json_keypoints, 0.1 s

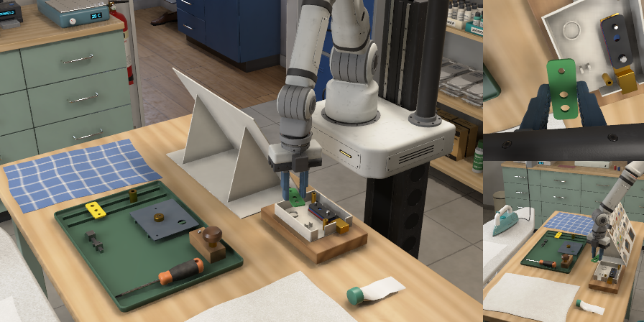R 442 251 134, 1 1 -100, -95 31 -1, 29. Base. Camera 1240 1313 933, -46 -75 -47, -84 54 -2
{"arm": {"points": [439.8, 249.4, 253.6, 465.1, 243.1, 133.9, 418.1, 258.4, 133.4]}, "base": [0.0, 0.0, 0.000]}

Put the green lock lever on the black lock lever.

{"arm": {"points": [379.1, 245.6, 238.5, 399.7, 244.4, 118.5, 359.6, 249.0, 118.4]}}
